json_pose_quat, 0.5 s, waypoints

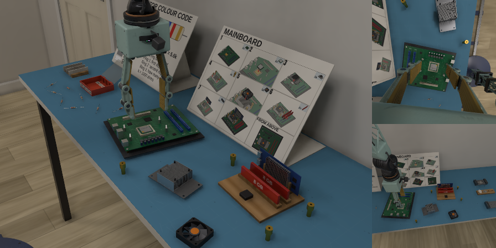R 572 -293 120, 0 0 -100, -99 15 0, 88. Camera 75 -1125 632, 52 68 -51, 79 -61 0
{"arm": {"position": [0.572, -0.293, 0.120], "rotation": [0.001, -0.653, 0.757, -0.001], "gripper": 0.088}}

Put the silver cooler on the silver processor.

{"arm": {"position": [0.523, -0.481, 0.109], "rotation": [0.002, -0.759, 0.651, 0.000]}}
